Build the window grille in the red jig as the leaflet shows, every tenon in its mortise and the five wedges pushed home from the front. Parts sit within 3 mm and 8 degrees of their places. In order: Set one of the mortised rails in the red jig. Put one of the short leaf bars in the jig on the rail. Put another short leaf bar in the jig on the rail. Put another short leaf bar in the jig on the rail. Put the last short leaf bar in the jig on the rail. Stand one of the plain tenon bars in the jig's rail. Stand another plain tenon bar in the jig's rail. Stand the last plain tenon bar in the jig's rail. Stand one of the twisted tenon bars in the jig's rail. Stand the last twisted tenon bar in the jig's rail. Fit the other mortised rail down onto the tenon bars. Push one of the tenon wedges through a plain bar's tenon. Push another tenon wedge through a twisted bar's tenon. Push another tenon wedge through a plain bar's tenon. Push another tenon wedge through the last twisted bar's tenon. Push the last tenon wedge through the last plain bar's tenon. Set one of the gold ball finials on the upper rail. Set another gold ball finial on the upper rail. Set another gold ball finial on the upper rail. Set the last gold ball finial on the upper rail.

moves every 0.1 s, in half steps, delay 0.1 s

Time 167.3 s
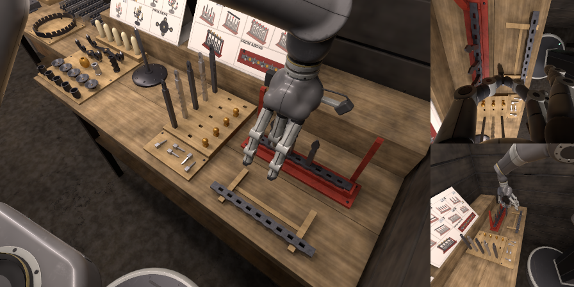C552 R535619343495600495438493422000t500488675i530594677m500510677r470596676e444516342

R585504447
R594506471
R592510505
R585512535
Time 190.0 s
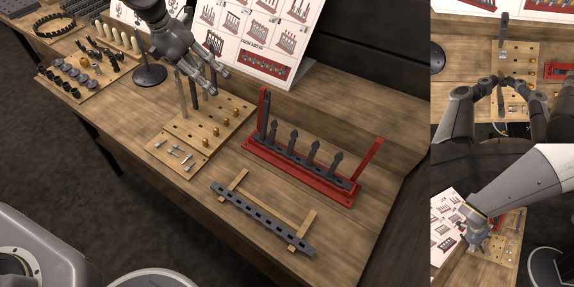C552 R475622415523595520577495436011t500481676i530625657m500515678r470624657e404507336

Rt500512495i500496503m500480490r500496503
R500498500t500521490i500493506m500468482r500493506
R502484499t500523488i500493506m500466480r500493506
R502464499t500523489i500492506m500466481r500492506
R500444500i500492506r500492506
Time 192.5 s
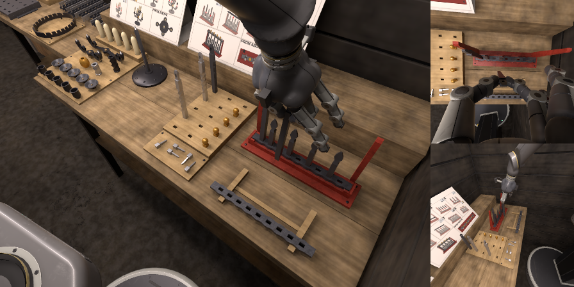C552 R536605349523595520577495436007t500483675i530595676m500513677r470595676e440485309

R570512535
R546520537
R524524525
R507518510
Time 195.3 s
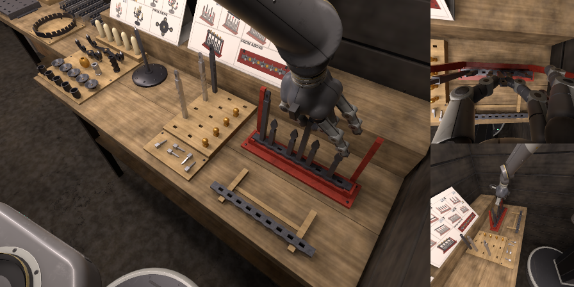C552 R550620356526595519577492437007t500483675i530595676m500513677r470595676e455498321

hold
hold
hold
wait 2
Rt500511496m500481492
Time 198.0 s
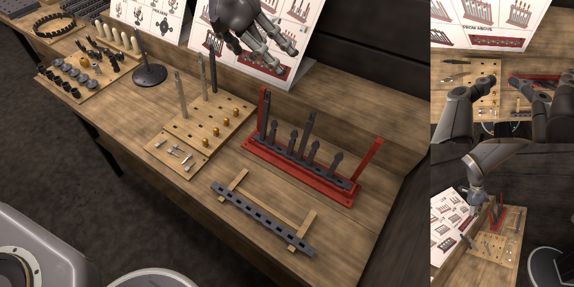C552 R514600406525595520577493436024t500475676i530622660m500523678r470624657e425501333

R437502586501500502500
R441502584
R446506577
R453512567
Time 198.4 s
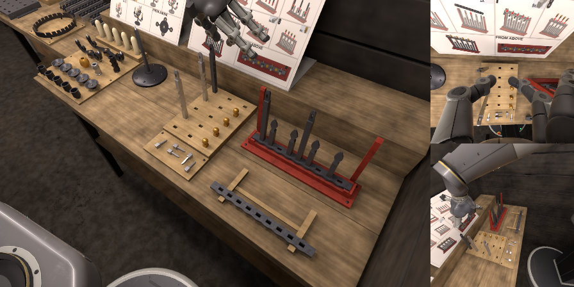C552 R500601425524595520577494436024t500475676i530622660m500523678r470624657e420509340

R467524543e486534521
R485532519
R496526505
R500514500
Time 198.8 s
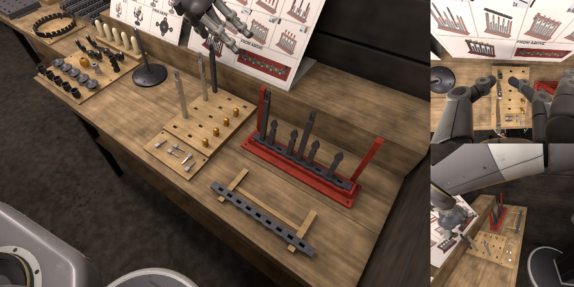C552 R492606435524595520577494436024t500475676i530622660m500523678r470624657e417517345

hold
R500502500
hold
hold
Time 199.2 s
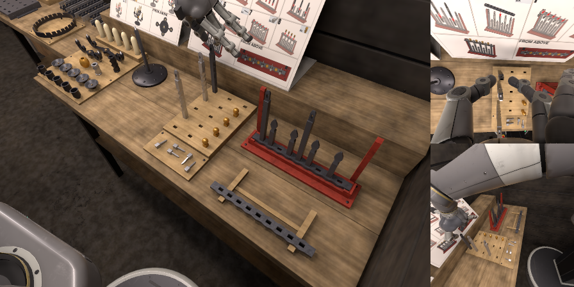C552 R492608435524595521577494436024t500475676i530622660m500523678r470624657e417517345

R500516497
R499534496501500502500
R499550496
R499554498
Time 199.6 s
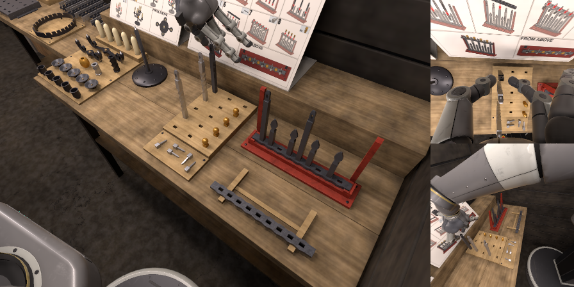C552 R492611435524595521577495436024t500475676i530622660m500523678r470624657e417518346

R499544498
R498528501t500504500i500503497m500496500
R500514500t500505500m500495500
R500506500t500505500
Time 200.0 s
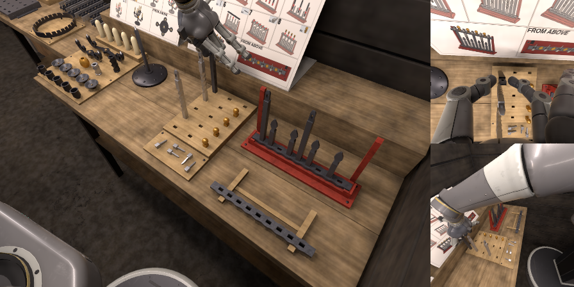C552 R492621435523595521577495436022t500477676i530622660m500521678r470624657e417522348

R500504500t500505500m500495500
Rt500505500m500495500
R500502500t500505500m500495500
Rt500501500m500499500
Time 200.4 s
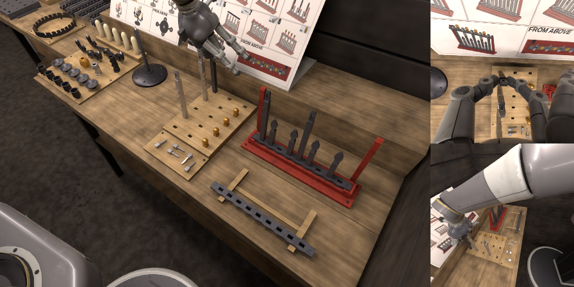C552 R492622435523595521577495436012t500482676i530621660m500516678r470624657e418522348

Rt500509496i500502498m500486494r500497503
R500500500t500517492i500498501m500473486r500494505
R500498500t500524488i500494504m500464480r500493506
R500482500i500493505r500492506
R501464502i500495504r500492506
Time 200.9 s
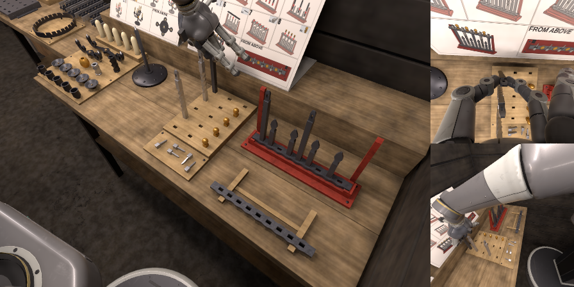C552 R492622435523595521577495436008t500484675i530615665m500515677r470620661e417522348

R500444500i500498501r500492506
R502434496r500492505
R511432489i500500499r500492505
R525440476r500492505
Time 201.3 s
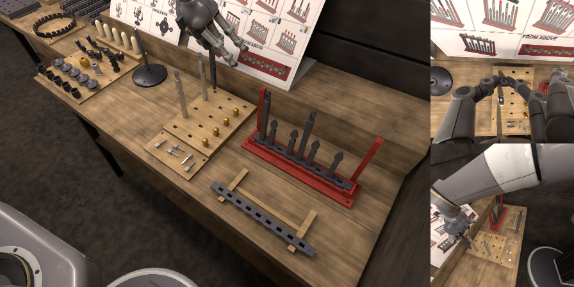C552 R492612435523595521577495436007t500484675i530606672m500515677r470611668e417518345

R535464453r500492505
R534486429i500505497r500492505
R510496411r500492504
R486496400
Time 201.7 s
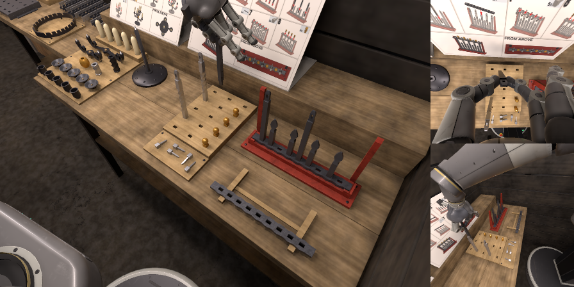C552 R498604425523595521577495436007t500484675i530603674m500515677r470601673e419509340

R474496394
R477496394
R485498395
R496500397r500499500e490456445
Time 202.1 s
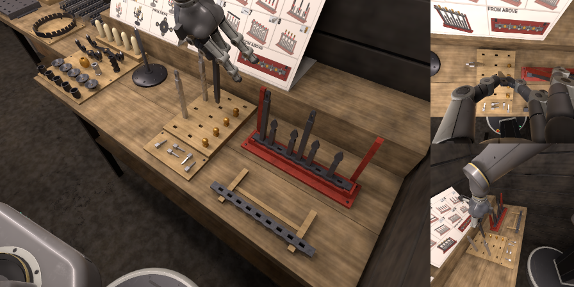C552 R495603403524595522577496436007t500484675i530608671m500515677r470596676e414495326

R520498401e507466454
R546496409e528472461
R568496418e542480473
R579498422e548486481
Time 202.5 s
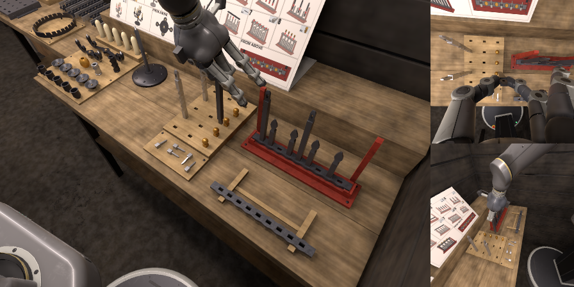C552 R499603381524595522577495436007t500484675i530608671m500515677r470595676e416486314

R578500425497502500500e552492485
R578500427e552496485
R579500429e551498488
R579498432e550500489
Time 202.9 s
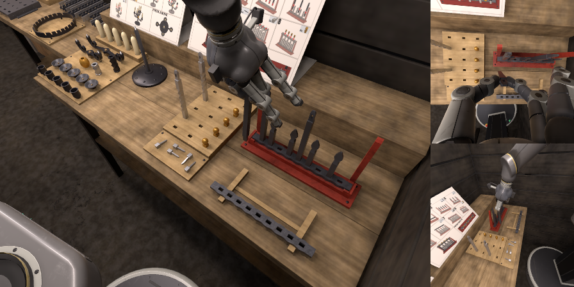C552 R516603364524595521577495436007t500484675i530608671m500515677r470595676e428484310

R579498432e551502491
R579498432e552506493
R580498431e555508493
R579500429e557512492
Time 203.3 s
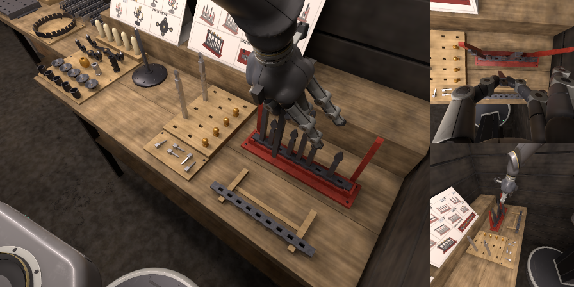C552 R534604349523595520577495436007t500484675i530608670m500515677r470595676e439484308

R581500428e557514492
R582500432
R581502445
R582504465
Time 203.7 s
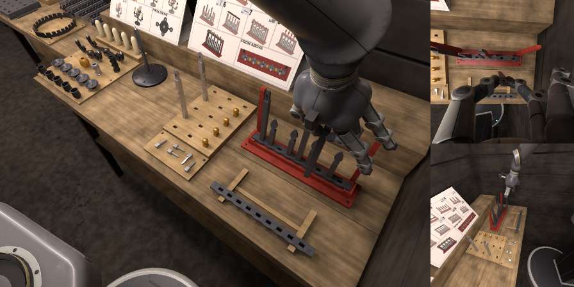C552 R552604334523595520577495436007t500484675i530608670m500515677r470595676e452487307

R578508503
R568512533
R548520536
R525524523
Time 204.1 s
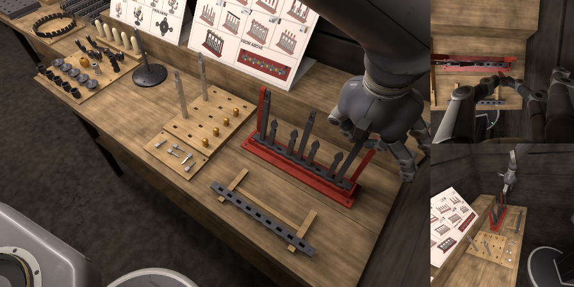C552 R569606333523595520577495436007t500484675i530608670m500515677r470595676e465496311

R509518508
R500510500
R497504500
hold
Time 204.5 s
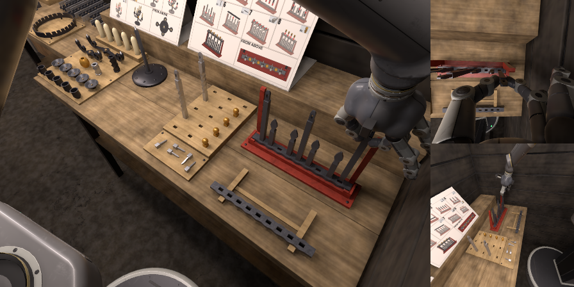C552 R573611336523595520577495436007t500484675i530608670m500515677r470595676e469500313

hold
hold
hold
R503500500
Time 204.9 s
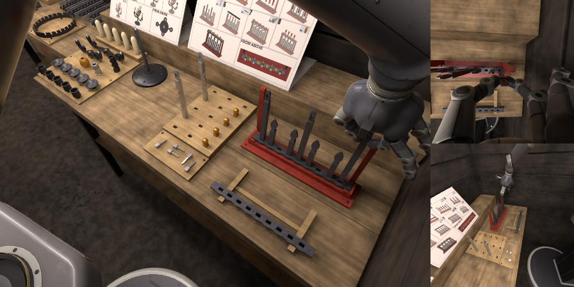C552 R573611336524595520576495436007t500484675i530608670m500515677r470595676e469500313

R504502502
R505506504
R504508502
R503508500500498500500
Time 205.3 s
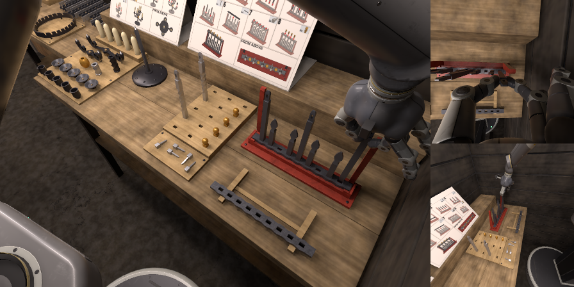C552 R574612337524595520577495436007t500484675i530608670m500515677r470595676e470501314

R503508500
R500508500
R497508500
R497508500
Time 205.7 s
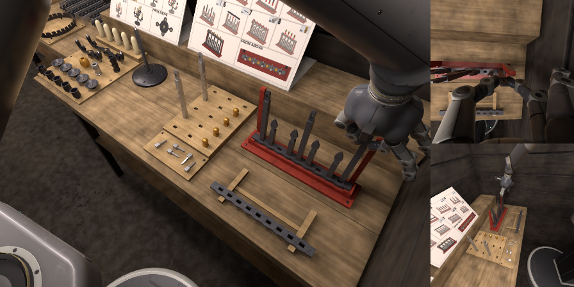C552 R574614337523595520577495437007t500484675i530608670m500515677r470595676e471502314

R499508498502500499500
R497508500500500497500
R497508500
R496508501
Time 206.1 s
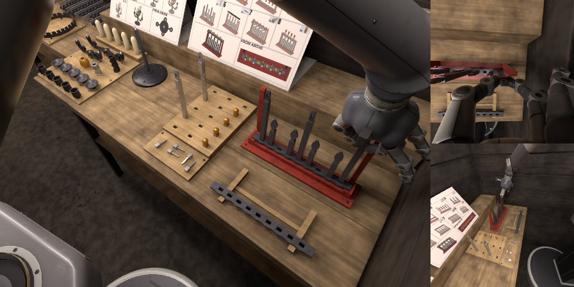C552 R574617337524595521577494437007t500484675i530608670m500515677r470595676e471503314

R497508500500500497500
R497508500
R496508501
R496508501
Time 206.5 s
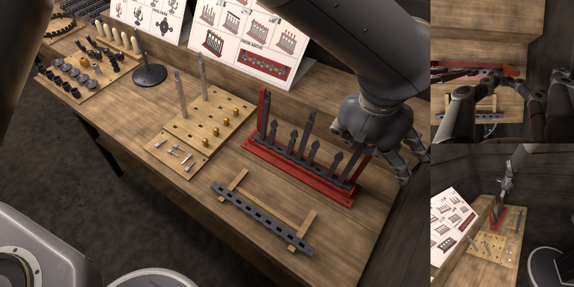C552 R573619337525594521577493437007t500484675i530608670m500515677r470595676e471503314

hold
R500498500
hold
hold
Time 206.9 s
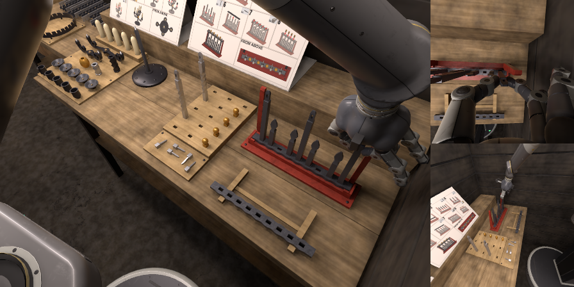C552 R573619337526594521577493437007t500484675i530608670m500515677r470595676e471503314

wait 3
Rt500513495m500479491
R499498498t500501500m500498500
R499496498t500499500m500501500
R500492500t500497500m500502500
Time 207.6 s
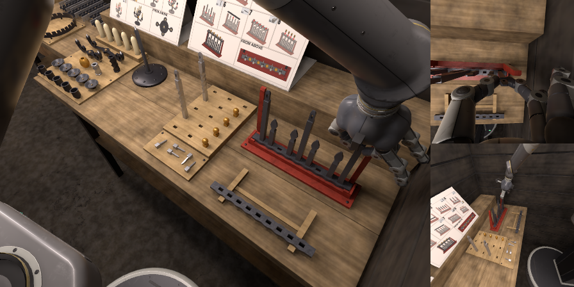C552 R573619337526594521577493437009t500484675i530608670m500515678r470595676e471503314

R498484501t500497499m500503499
R498470501t500494499i500504497m500505499r500507497
R500448500t500494500i500508495m500505500r500516491
R500428500i500506495r500517491
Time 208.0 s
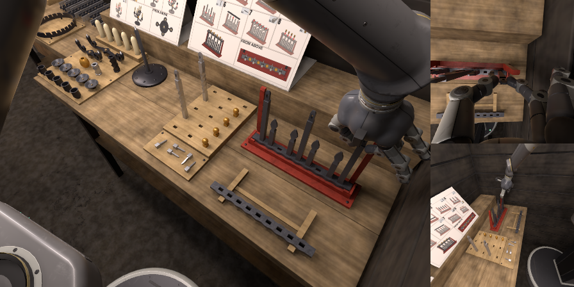C552 R573616337526594521577493437016t500480675i530608670m500519678r470596676e470501314

R490422510498494501500i500512491r500516490
R475430527497488502500i500511491r500514490
R455456547495478504500i500510492r500512491
R438484563494468505500r500509493
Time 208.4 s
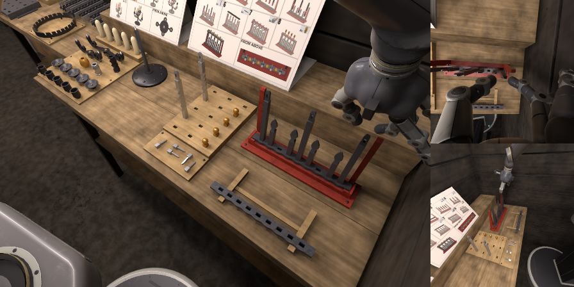C552 R570600340524595521580493440023t500476675i530619662m500522678r470615664e464495311

R431500568494464505500
R431504571494464505500
R431504571492464503500
R431500571492464503500
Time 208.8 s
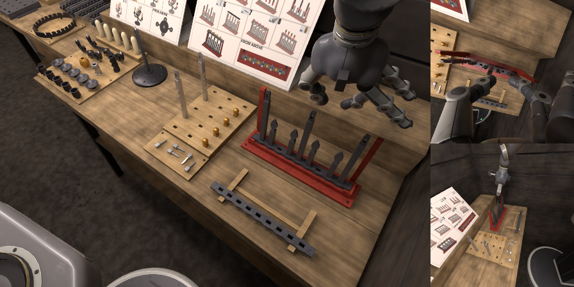C552 R555598354516596522593493463024t500476675i530625657m500522678r470625657e458493312

R428498573492464503500
R429498575492464503500
R430500574492464503500
R433500574493466500500
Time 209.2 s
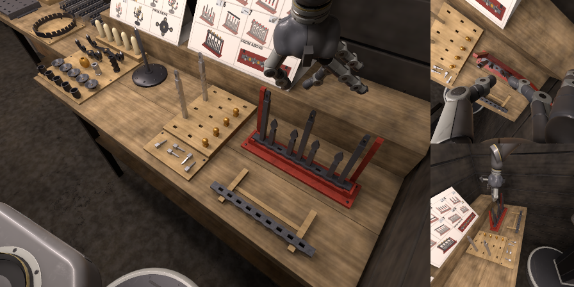C552 R539598370509598520599493490024t500475675i530624657m500522678r470625657e452492315

R430500576493464500500
R427500576493464500500e478514530
R429500572492464499500
R431500571492464499500
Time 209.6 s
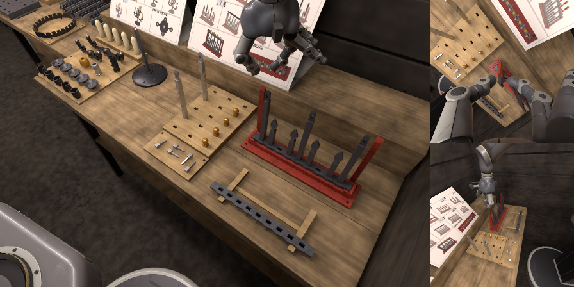C552 R524598387504599516598493518024t500475675i530624657m500522678r470625657e448494320

R431502568492466499500
R430504569493466498500
R428502573493464498500
R429500572493464498500
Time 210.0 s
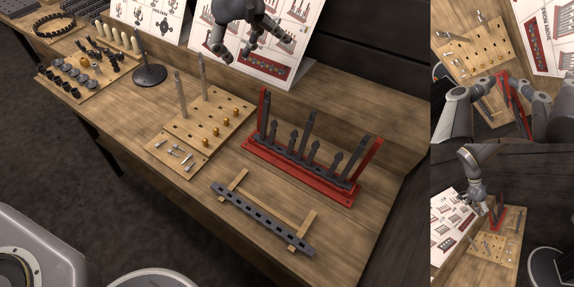C552 R510599400502599510591494541024t500475675i530624657m500522678r470625657e443498326

R431502571493464498500
R434502568495466496500
R437506566495468496500
R445512557496472495500
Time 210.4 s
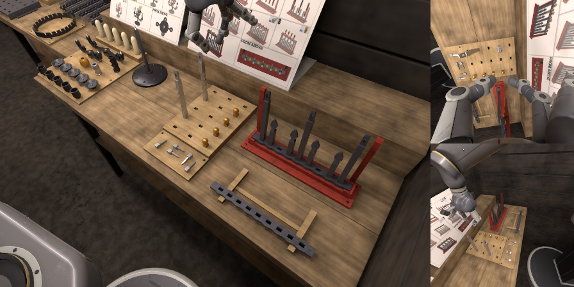C552 R492599418502600505574495567024t500475675i530624657m500522678r470625657e439504333

R462526536499482498500
R484534515500492500500
R496528505
R498518501
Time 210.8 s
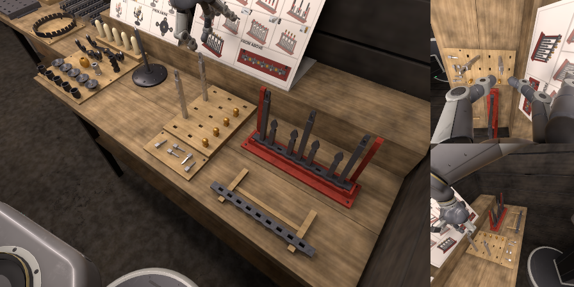C552 R484604426504600503563495577024t500475675i530624657m500522678r470625657e437510339

hold
hold
hold
hold
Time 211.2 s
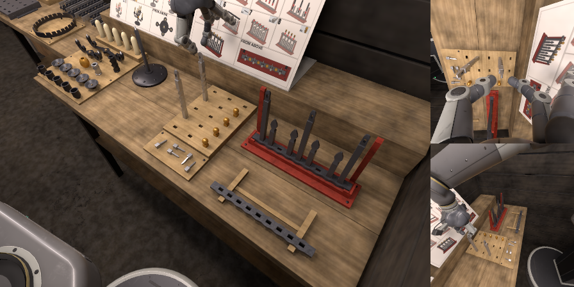C552 R483606426503600504563495577024t500475675i530624657m500522678r470625657e437510339

R502512499500498500500
R503526498
R502540499
R500548500
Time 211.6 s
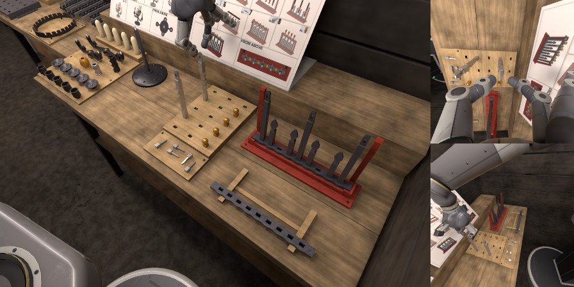C552 R484609426503600504563495578024t500475675i530624657m500522678r470625657e437511340

R500550500
R500544500
R500530500
R499520498t500503500m500496500
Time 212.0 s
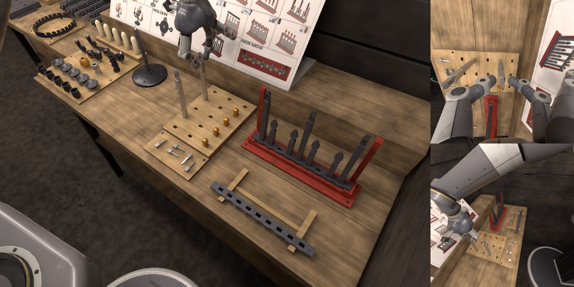C552 R484619426503600503563495578024t500475675i530624657m500522678r470625657e438515342

R500510500t500504500
R500506500m500495500
Rt500504500m500495500
R502502499t500504500m500495500
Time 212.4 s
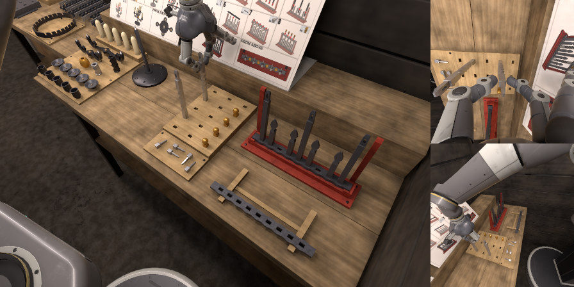C552 R484622426503600504563495578017t500478675i530624657m500519678r470625657e438516343

Rm500495500
Rt500504500m500499500
Rt500507498i500499501m500487495r500499501
Rt500515493i500495504m500474487r500495504
R500498500t500522489i500491507m500464479r500491507
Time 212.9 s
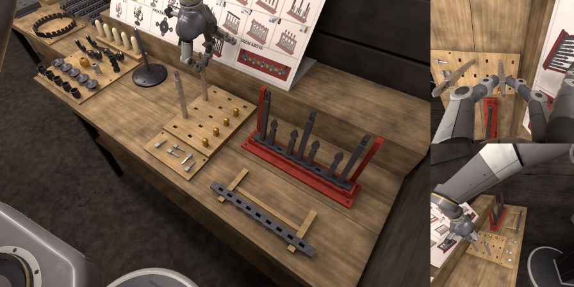C552 R484623426503600504563495578011t500482676i530624657m500516678r470625657e438516343

R500484500i500492507m500466480r500492507
R501464502t500522489i500492506m500465480r500492506
R501442502i500492506m500465481r500492506
R500430500i500492505r500492505
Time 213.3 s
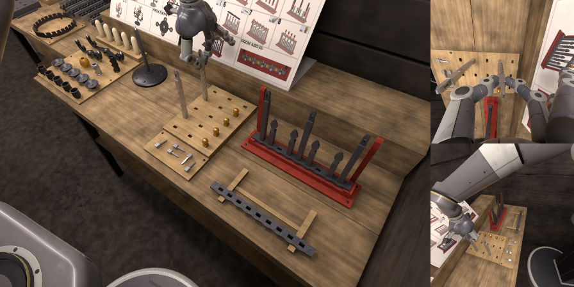C552 R484619426503600504563495578007t500483675i530616665m500514677r470616665e438515342

R505422496t500522490i500492505r500492505e491476485
R515424486i500492505r500492505
R535448463i500492505r500492505
R555478440
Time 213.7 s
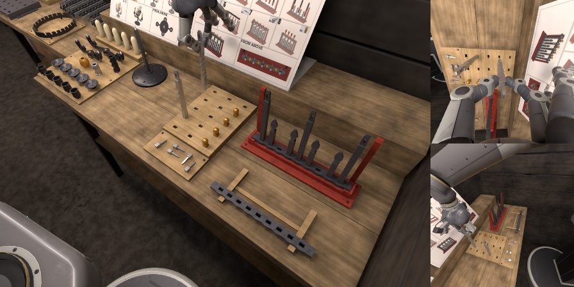C552 R485603425504600504563495578007t500483675i530606671m500514677r470606671e437509338

R557494416
R543498401
R532496394
R531494396
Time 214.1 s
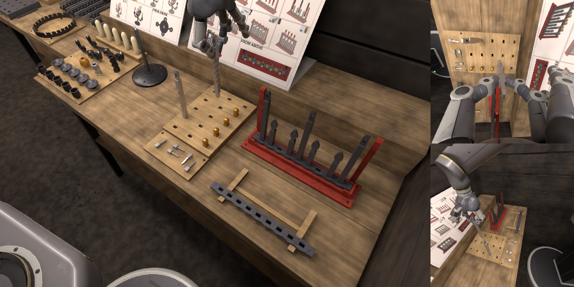C552 R496601408503600504563495578007t500483675i530600675m500514677r470600674e440500329

R535496398
R538498398
R548500402
R562500410
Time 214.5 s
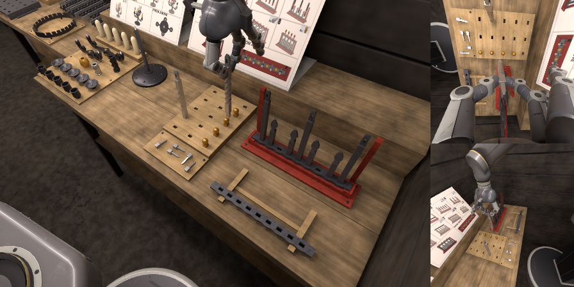C552 R504601385504600504563494578007t500483675i530600675m500514677r470600675e442490316

R576500421
R582500429
R581502435
R577504446
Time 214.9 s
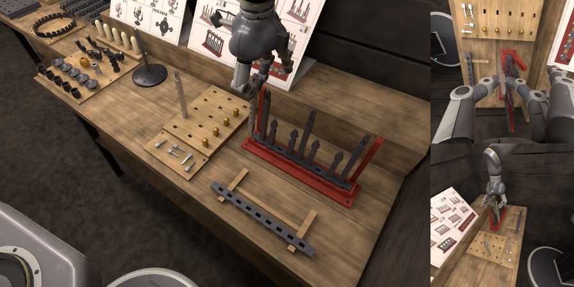C552 R520601368503600504563495578007t500483675i530600675m500514677r470600675e448488310

R567518479
R556530510
R537538522
R518534517500500497500
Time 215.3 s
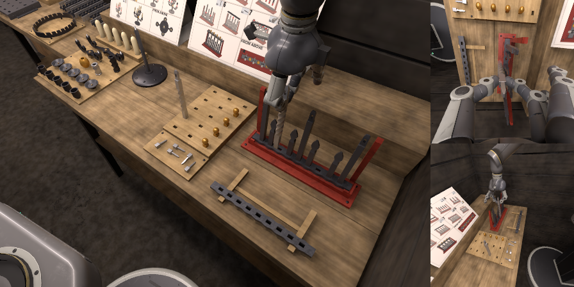C552 R535605362503600504563495578007t500483675i530600675m500514677r470600675e458493313

R506522508e502514516
R498514504
hold
hold
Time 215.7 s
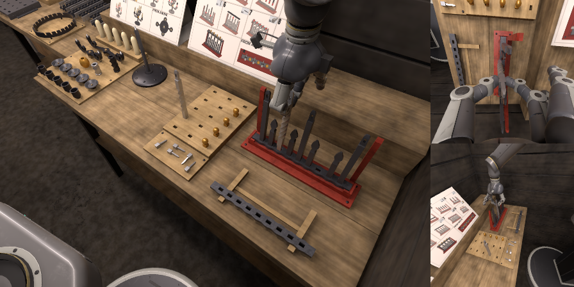C552 R538611365504600504563495578007t500483675i530600675m500514677r470600675e460497316

hold
hold
hold
R501500504
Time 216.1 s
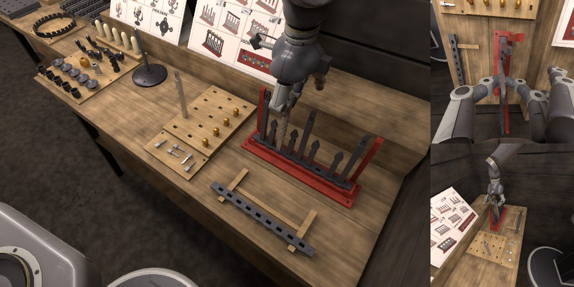C552 R538612364504600504563495578007t500483675i530600675m500514677r470600675e460497316

R503502508
R505504509500502500500
R503504508
R502504506
